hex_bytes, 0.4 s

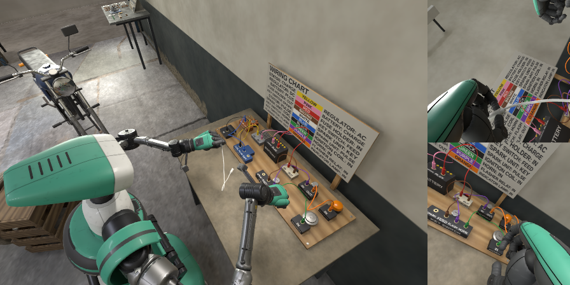R 151 760 410, -4 100 8, 92 0 38, 12, tips 17 28 106, 17 66 108, 6 43 74, -10 40 66, -22 39 60. L -15 737 698, 80 48 36, -58 76 28, 0, tips 18 -36 105, 19 -57 107, 7 -45 63, -10 -43 56, -22 -41 51. Base. Camera 984, -6 72 69, 100 8 0

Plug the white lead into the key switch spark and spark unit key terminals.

800800800800800800E1180080080080080080080080080080080080080080080064B4845FDBEE71F9C6FFB800800800800800800800800800800800800800800800800800800
